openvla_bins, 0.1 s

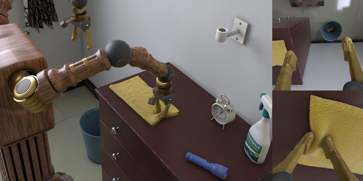R 109 96 1604, -4 78 62, -59 -52 62, 20. L -255 -230 1735, -3 79 61, -73 -43 53, 100. Camera 1943, 3 -79 -62

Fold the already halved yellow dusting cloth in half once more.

127 127 130 127 128 126 27 128 128 128 128 128 128 254
